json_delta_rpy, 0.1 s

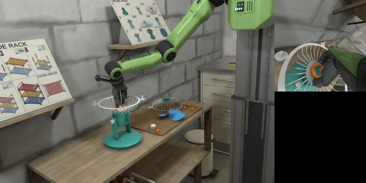R 423 -495 204, 4 4 -100, -81 -58 -6, 56, tips 16 11 125, 25 83 126, 7 83 125, -10 41 57. Base. Camera 1187 445 613, -66 -70 -27, -71 70 -7

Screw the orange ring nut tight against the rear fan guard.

{"arm": {"position": {"x": 0.2, "y": 0.0, "z": 0.7}, "rotation": {"roll": -0.7, "pitch": -0.8, "yaw": 9.7}, "grip": 0.73, "index": {"index_x": 0.1, "index_y": 1.5, "index_z": -1.0}, "ring": {"ring_x": 0.0, "ring_y": 0.0, "ring_z": 2.1}}}
